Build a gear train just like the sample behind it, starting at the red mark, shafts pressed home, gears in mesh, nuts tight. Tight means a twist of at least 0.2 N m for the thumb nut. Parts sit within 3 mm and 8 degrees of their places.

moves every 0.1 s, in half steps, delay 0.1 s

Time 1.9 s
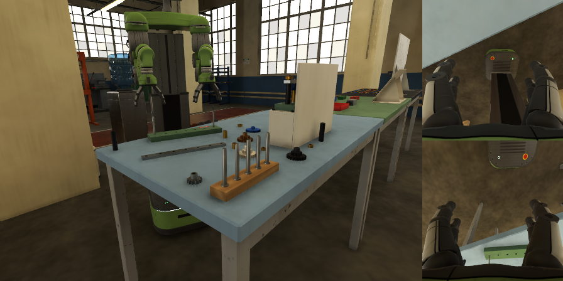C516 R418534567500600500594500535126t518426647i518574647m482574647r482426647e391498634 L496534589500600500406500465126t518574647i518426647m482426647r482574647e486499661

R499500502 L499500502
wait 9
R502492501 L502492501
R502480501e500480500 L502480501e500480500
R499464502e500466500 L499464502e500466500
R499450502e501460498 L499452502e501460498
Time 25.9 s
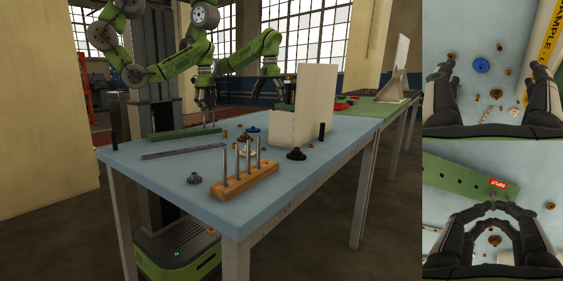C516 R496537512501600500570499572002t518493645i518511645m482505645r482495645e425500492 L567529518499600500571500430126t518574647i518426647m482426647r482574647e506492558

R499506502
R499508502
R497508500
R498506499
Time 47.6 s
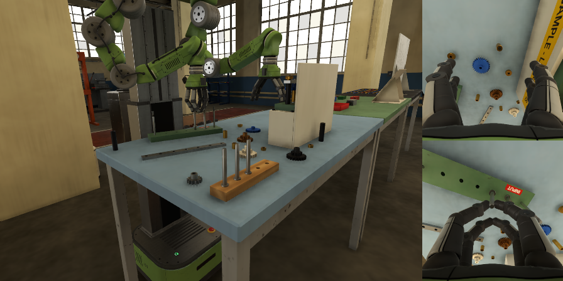C516 R486536506499600501570500572004t518489646i518509647m482505645r482495645e416500490 L567528518500600500571500430126t518574647i518426647m482426647r482574647e506492558

hold
hold
R499504502
R499508502
R499510502
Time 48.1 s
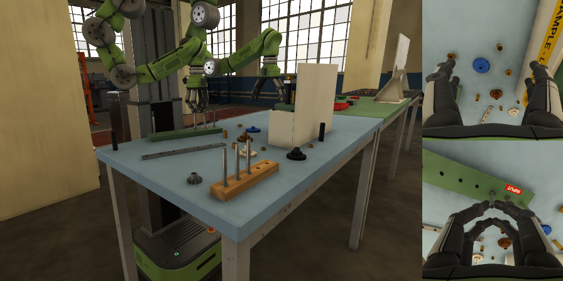C516 R486537506499600501570500572004t518489646i518509647m482505645r482495645e416500490 L567529518500600500571500430126t518574647i518426647m482426647r482574647e506492558

R499510502
R497510500
R497510500
R498508499
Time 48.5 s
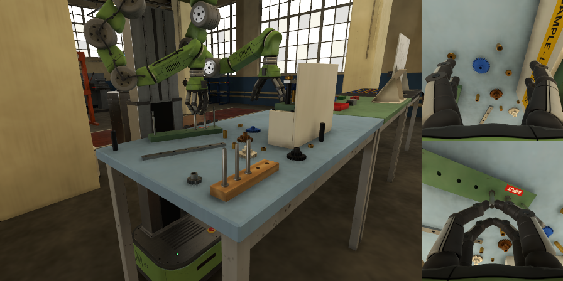C516 R486540506499600501570500572004t518489646i518509647m482505645r482495645e416502490 L567529518499600500571500430126t518574647i518426647m482426647r482574647e506492558

R498508499
hold
hold
hold
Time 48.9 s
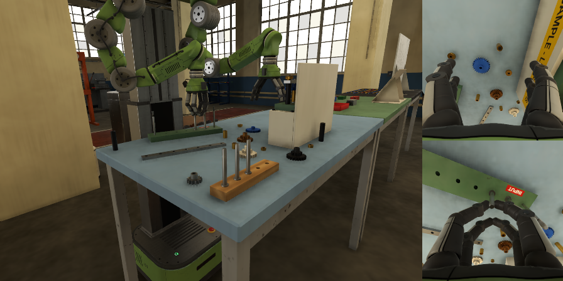C516 R486540506499600501570500572004t518489646i518509647m482505645r482494645e416502490 L567529518500600500571500430126t518574647i518426647m482426647r482574647e506492558

R499502502t500511495i500485493m500487494r500513494
Rt500509496i500488495m500490495r500510495
R497500500t500508497i500490496m500492497r500508497
Rt500507497i500492496m500494497r500507497
R499500502t500506498i500492497r500506498
R499498502i500492497m500495498r500505498e496492499
R500496500t500505498i500493498m500496498r500504498
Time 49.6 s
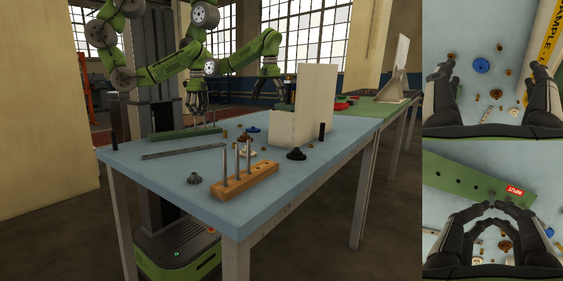C516 R486540506499600501570500572005t518489647i518510647m482506646r482494646e416501490 L567529518499600500571501430126t518574647i518426647m482426647r482574647e506491558

R500494500
R499492502i500494497
R499492502t500505498
Ri500494497m500496499r500503499
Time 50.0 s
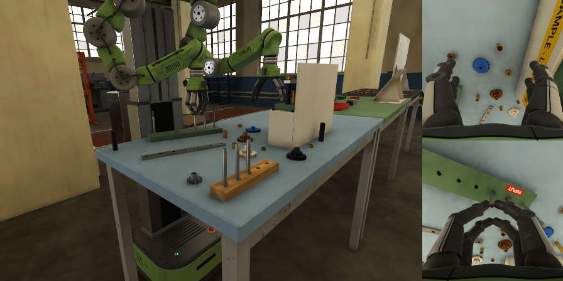C516 R486539506499600501570500572005t518489647i518510647m482506646r482494646e416501490 L567529518499600500571500430126t518574647i518426647m482426647r482574647e506491558

Ri500494498
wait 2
Rt500502499i500497499m500498499r500502499
Rt501500500i500500499m500501500r500501500
Rt500499500i500501500r500499500
Rt500499500i500502500m500502500r500498500
Rt500498500i500503500m500502500r500497500
R497500500t500497500i500503500m500503500r500497500
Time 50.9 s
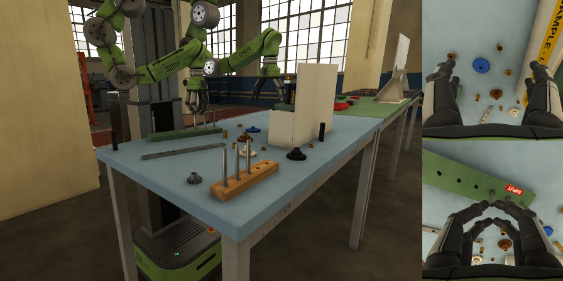C516 R486539506499600501570500572010t519486647i518512647m482508646r482492646e416500490 L567529518500600500571500430126t518574647i518426647m482426647r482574647e506491558

Rt500494499i500506499m500509500r500491500
Rt500496499
Rm500507500
Ri500502500
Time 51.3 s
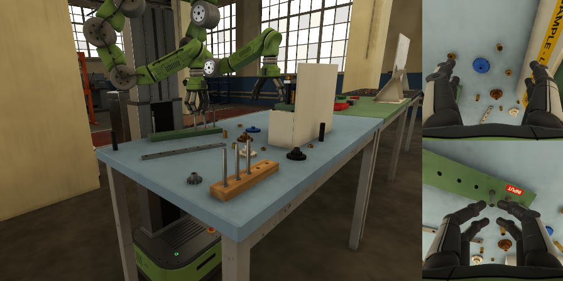C516 R486539506499600501570500572020t519482646i518518646m482517646r482483646e416500490 L567529518500600500571500430126t518574647i518426647m482426647r482574647e506491558

R499492502
R499480502
R501466496500500497500
R503456482
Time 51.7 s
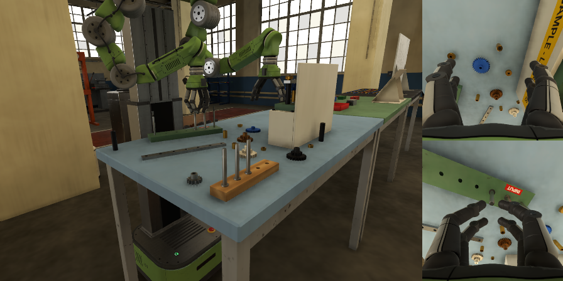C516 R487533505500600501570499572020t519482646i518518646m482518646r482483646e416498490 L567529518499600500571500430126t518574647i518426647m482426647r482574647e506491558

R510462460498500499500
R516480430
R523494411
R525500405
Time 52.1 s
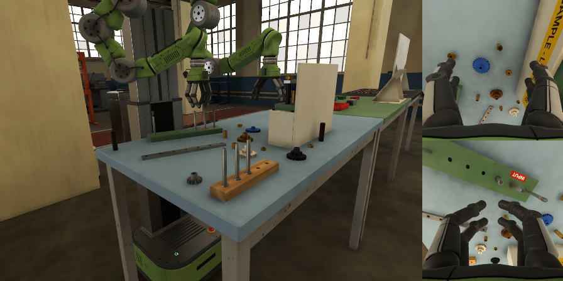C516 R490530492500600501570499572020t519482646i518518646m482518646r482483646e418494493 L567528518500600500571500430126t518574647i518426647m482426647r482574647e506491558

R525500405
R528500401
R528498401
R525498402
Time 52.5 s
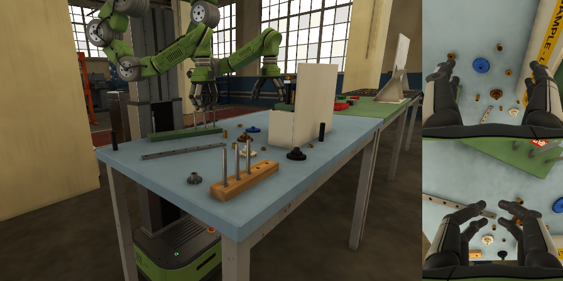C516 R497530469500600501570499572020t519482646i518518646m482518646r482483646e427492493 L567529518500600500571500430126t518574647i518426647m482426647r482574647e506491558

R524498403
R527498403
R527498403
R525500402
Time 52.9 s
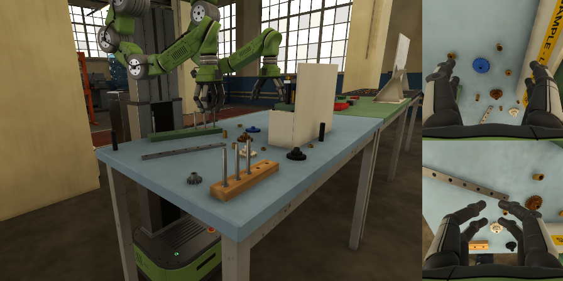C516 R503530448500600501570499572020t519482646i518518646m482518646r482483646e439491487 L567529518500600500571500430126t518574647i518426647m482426647r482574647e506491558

R525500402
R525498405
R525496405
R527498403
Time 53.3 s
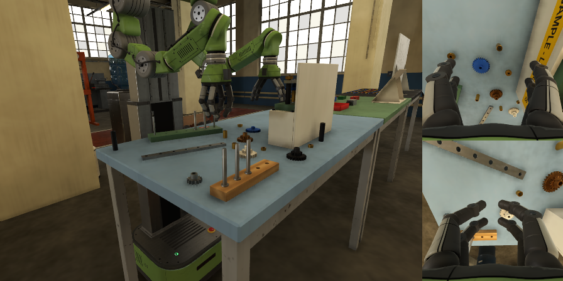C516 R508530427500600501570499572020t519482646i518518646m482518646r482483646e450489475 L567529518500600500571500430126t518574647i518426647m482426647r482574647e506491558

R528498401
R527498403
R528496404
R528496404
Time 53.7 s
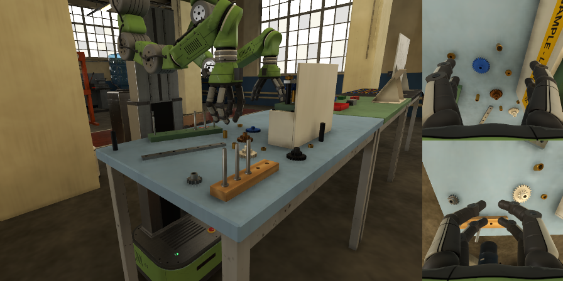C516 R513530408500600501570499572020t519482646i518518646m482518646r482483646e460485461 L567529518500600500571500430126t518574647i518426647m482426647r482574647e506491558

R527496406
R529498407
R532504419
R539512437
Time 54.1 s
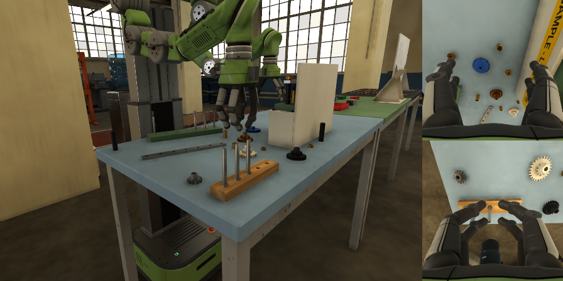C516 R520530388499600502570499572020t519482646i518518646m482518646r482483646e469476446 L567528518500600500571500430126t518574647i518426647m482426647r482574647e506491558

R538514456
R531510471
R521506485
R510502497
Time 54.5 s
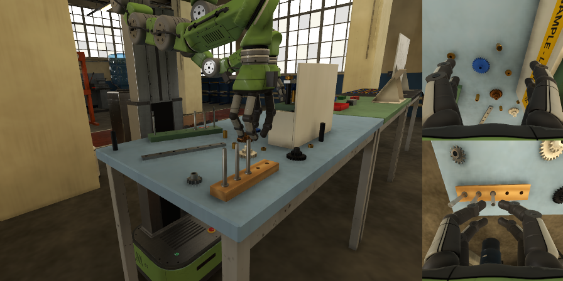C516 R526534381500600501570500572020t519482646i518518646m482518646r482483646e475469439 L567529518500600500571500430126t518574647i518426647m482426647r482574647e506491558

hold
hold
hold
hold
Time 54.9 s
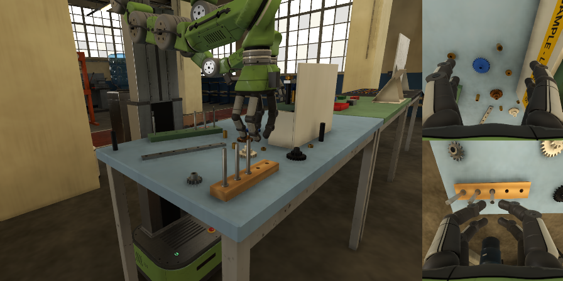C516 R527534381500600500570500572020t519482646i518518646m482518646r482483646e475470439 L567529518500600500571500430126t518574647i518426647m482426647r482574647e506491558

hold
R499506502e501512498
R498514503
R498518503
R499518502
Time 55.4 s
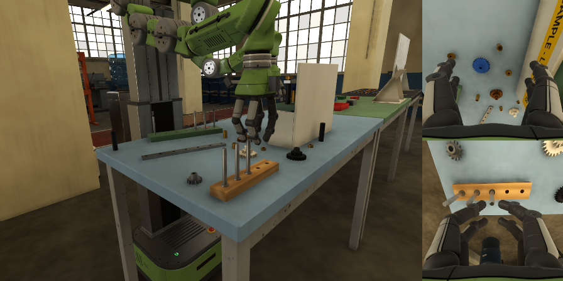C516 R527537381500600500570500572020t519482646i518518646m482518646r482483646e475472439 L567528518499600500572500430126t518574647i518426647m482426647r482574647e506492558

R498520503500498500500
R496516502
R496508502
hold
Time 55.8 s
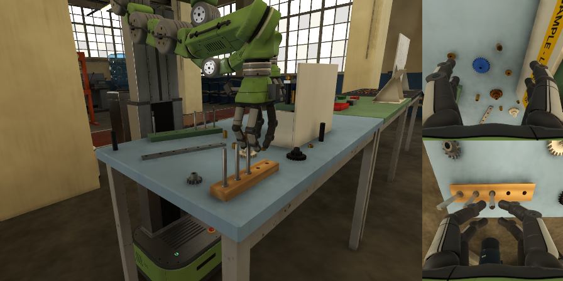C516 R527540381500600500569500572020t519482646i518518646m482518646r482483646e475473439 L567529518499600500572500430126t518574647i518426647m482426647r482574647e506492558

hold
hold
Rt500504500i500496500m500496500r500504500
R499498502
Rt500504500i500496500m500496500
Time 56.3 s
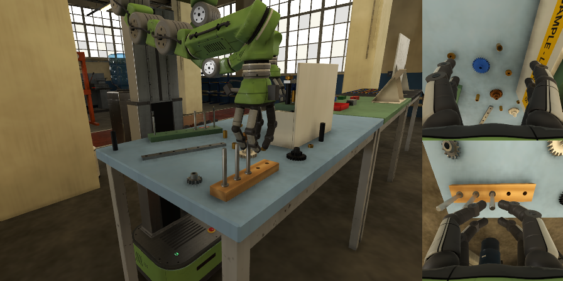C516 R527540381500600500569500572014t519485646i518515646m482515646r482486646e475473439 L567529518500600500571500430126t518574647i518426647m482426647r482574647e506492558

Rt500504500i500496500m500496500r500504500
Rt500504500i500496500m500496500r500504500
Rt500504500i500496500m500496500r500504500
Rt500504500i500495500m500495500r500504500
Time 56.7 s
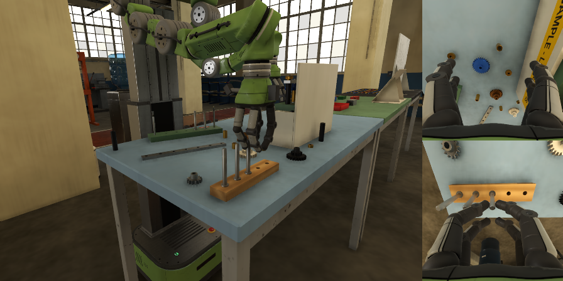C516 R527540381500600500569500572008t519488647i518512647m482511646r482490646e475473439 L567529518500600500571500430126t518574647i518426647m482426647r482574647e506492558

Rt500499500i500501500m500495500r500504500
Ri500501500m500495500r500504500
Rm500496500r500504500
Rt500503499i500495499m500497499r500502499
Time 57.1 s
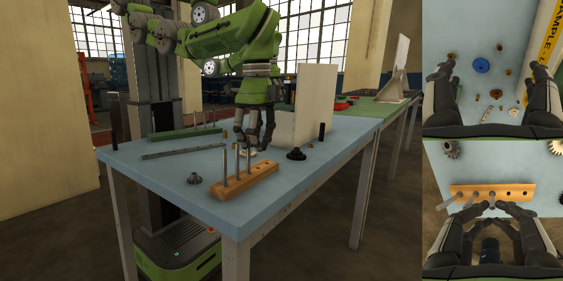C516 R527540381500600500569500572009t519487647i518513647m482507647r482493647e475473439 L567529518500600500571500430126t518574647i518426647m482426647r482574647e506492558

Rt500509497i500487495m500490495r500510495
Rt500514494i500481491m500483490r500516491
Rt500514494i500480490m500482490r500518490
hold
R498492503
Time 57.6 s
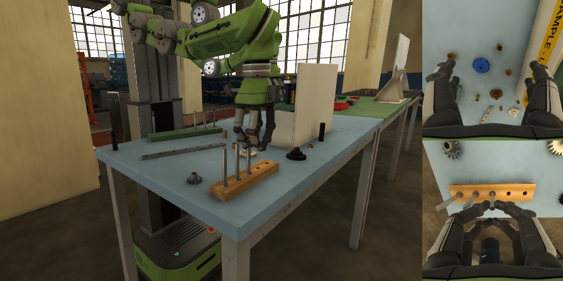C516 R527540381500600500569500572004t519490646i518510646m482505645r482494645e475473439 L567529518500600500571500430126t518574647i518426647m482426647r482574647e506492558

R498486503
R498482503
R496478502
R496476502
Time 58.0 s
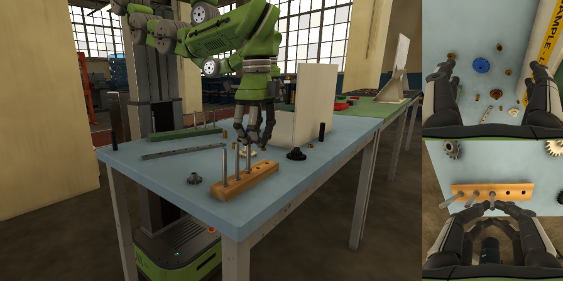C516 R526536381500600500569500572004t519490646i518510646m482505645r482494645e475473439 L567529518499600500571500430126t518574647i518426647m482426647r482574647e506492558

R499476502
R499470504
R495460511
R486464529
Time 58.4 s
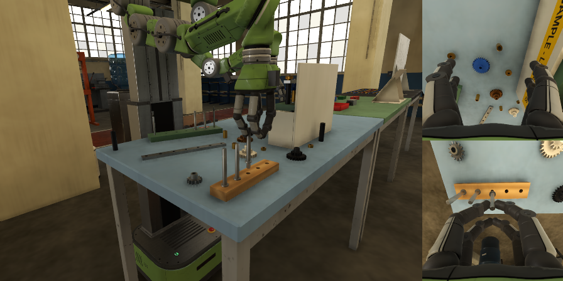C516 R526529382501600500569500572004t519490646i518510646m482505645r482494645e475472440 L567529518499600500571501430126t518574647i518426647m482426647r482574647e506492558

R475480558
R467494582
R461498593
R461500598
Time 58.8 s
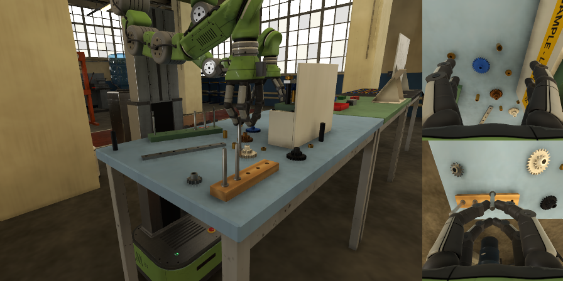C516 R520528397501600499569500572004t519490646i518510646m482505645r482494645e467482452 L567529518499600500571501430126t518574647i518426647m482426647r482574647e506492558

R461502598
R461504598
R461504598
R460504595
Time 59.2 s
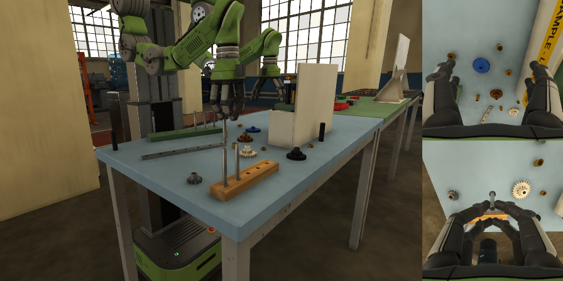C516 R512528417501600499569500572004t519490646i518510646m482505645r482494645e456489467 L567529518499600500571501430126t518574647i518426647m482426647r482574647e506492558

R459502594
R457502595
R460500595
R460500595
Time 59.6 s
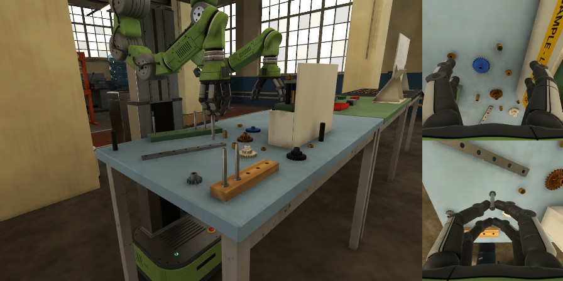C516 R502528440501600499569500572004t519490646i518510646m482505645r482494645e444492481 L567529518499600500571501430126t518574647i518426647m482426647r482574647e506492558

R459502596
R459504596
R460504595
R460504595
